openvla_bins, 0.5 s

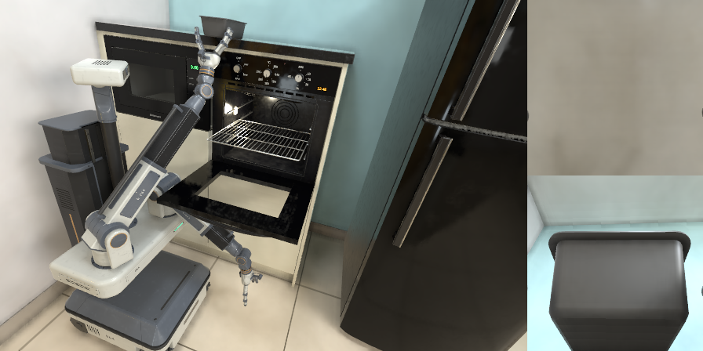R -208 -591 1050, 17 -98 -10, 95 19 -24, 126, tips 0 -76 146, 12 74 147, -12 74 147. L -72 629 1390, 12 90 41, -30 43 -85, 126, tips 0 75 145, 12 -74 147, -12 -74 147. Camera 1422, 11 -87 -47

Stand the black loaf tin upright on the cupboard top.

120 135 107 136 133 121 255 128 128 128 128 128 128 128 128 128 128 128 128 128 128 128 255 128 128 128 128 128 128 128 128 128
